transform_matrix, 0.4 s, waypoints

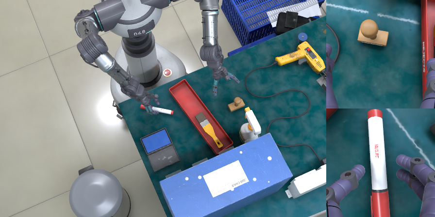R 392 -66 781, 43 38 -82, 80 -59 15, 29, tips 0 -20 96, 8 20 97, -8 20 97. L 461 198 885, 54 15 -83, 12 -99 -10, 83, tips 0 50 96, 8 -49 97, -8 -49 97. Camera 1027 -213 2627, -32 9 -94, 40 91 -5
right matrix: 0.426 0.796 0.430 0.392 0.716 -0.587 0.377 -0.066 0.553 0.147 -0.820 0.781; gripper: 0.029; thumb: 0.000 -0.020 0.096; index: 0.008 0.020 0.097; middle: -0.008 0.020 0.097
left matrix: 0.832 0.118 0.542 0.461 0.045 -0.988 0.146 0.198 0.553 -0.097 -0.827 0.885; gripper: 0.083; thumb: 0.000 0.050 0.096; index: 0.008 -0.049 0.097; middle: -0.008 -0.049 0.097

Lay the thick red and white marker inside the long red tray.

right matrix: 0.426 0.796 0.430 0.392 0.715 -0.587 0.379 -0.066 0.554 0.146 -0.819 0.763; gripper: 0.030; thumb: 0.000 -0.021 0.096; index: 0.008 0.020 0.096; middle: -0.008 0.020 0.096
left matrix: 0.834 0.105 0.542 0.462 0.036 -0.990 0.137 0.197 0.551 -0.095 -0.829 0.885; thumb: 0.000 0.050 0.097
